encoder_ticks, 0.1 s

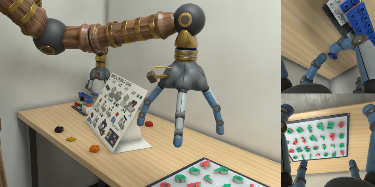R joints -73 50 77 95 -50 -103 -103, 630 26 269, 0 0 -100, 0 100 0, 195, tips 0 -110 179, 109 0 179, 0 109 179, -109 0 179. L joints -52 -55 83 73 55 -75 5, 120 877 88, -4 2 -100, -61 -79 1, 16, tips 0 18 163, 146 0 157, 0 -18 163, -146 0 158. Torso joints 584. Base. Camera 635 -711 540, -16 96 -25, 98 17 5
1220,2621,2925,3131,1478,876,876,195,0,-110,179,109,0,179,0,109,179,-109,0,179,1454,1421,2992,2884,2675,1189,2109,16,0,18,163,146,0,157,0,-18,163,-146,0,158,584,0,0,2048

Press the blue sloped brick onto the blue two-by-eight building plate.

1220,2621,2925,3131,1478,876,876,195,0,-110,179,109,0,179,0,109,179,-109,0,179,1414,1396,2993,2786,2735,1244,1863,16,0,18,163,146,0,158,0,-18,163,-146,0,157,584,0,0,2048
